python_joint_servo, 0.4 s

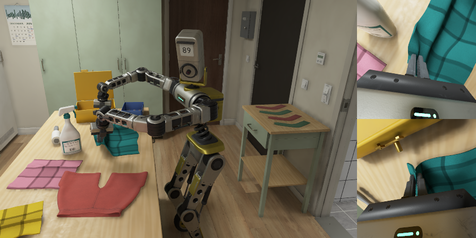R joints 110 56 -122 77 -78 73 -61, 521 -407 67, 10 -2 -99, -97 21 -10, 7. L joints 85 13 -82 62 95 -68 -40, 577 -26 83, 13 -45 -89, -99 -9 -10, 6. Torso joints 423. Base. Camera 666 1366 746, -34 -86 -37, -93 36 1
right.servo_j([1.925, 0.983, -2.134, 1.340, -1.367, 1.271, -1.065])
right.gripper.move(0.007)
left.servo_j([1.483, 0.223, -1.436, 1.080, 1.653, -1.195, -0.690])
left.gripper.move(0.006)
torso.move(0.423)
base.move(0.000, 0.000, 0.000)

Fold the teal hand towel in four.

right.servo_j([2.016, 1.115, -2.150, 1.581, -1.509, 1.229, -0.929])
right.gripper.move(0.008)
left.servo_j([1.505, 0.331, -1.438, 1.322, 1.599, -1.189, -0.704])
left.gripper.move(0.007)
base.move(0.000, 0.000, -0.001)
